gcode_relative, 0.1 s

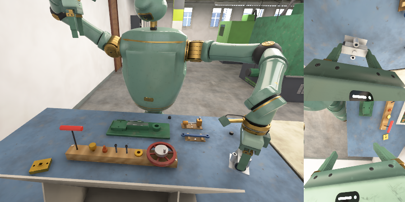R 327 -266 428, 0 0 -100, 91 42 0, 110. L 510 419 78, 1 1 -100, -97 26 0, 70. Base. Camera 926 205 473, -86 -21 -46, -24 97 2

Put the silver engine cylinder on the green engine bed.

T1 G91 G1 X0.4 Y-2.0 Z0.4 A-0.3 B0.0 C-11.2 S110.0
T2 G91 G1 X-4.6 Y-22.0 Z3.8 A-0.2 B0.0 C-2.9 S60.0
